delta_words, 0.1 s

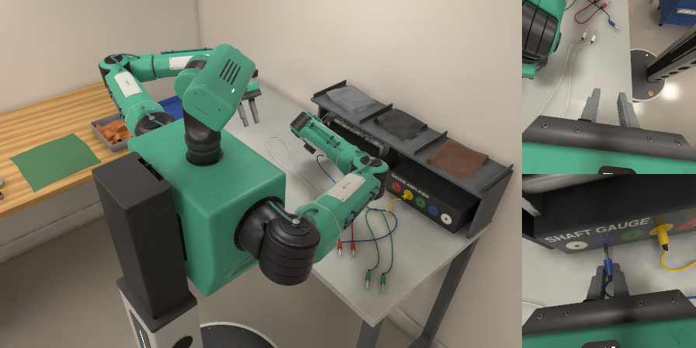R 235 1000 1327, 46 81 36, 62 0 -78, 13. L -34 821 1261, 29 81 -52, -86 -1 -50, 29. Base. Camera 1891, 0 64 77, 100 0 0

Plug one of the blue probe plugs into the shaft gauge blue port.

R right 2 up 1 away 4 close 13 L right 0
